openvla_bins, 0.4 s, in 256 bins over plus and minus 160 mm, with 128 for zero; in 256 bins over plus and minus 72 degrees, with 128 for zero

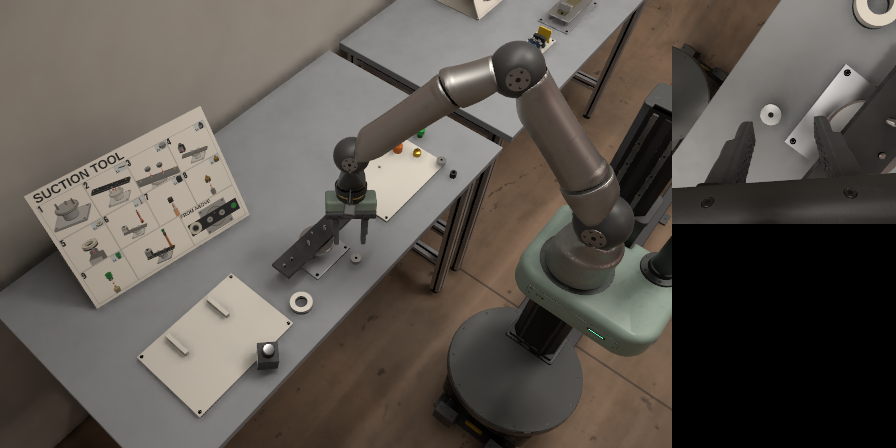R 32 32 1412, 0 78 63, -100 2 -3, 50. Base. Camera 1249, 1 -59 -81

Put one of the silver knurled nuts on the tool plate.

137 138 136 146 114 113 115 128 128 128
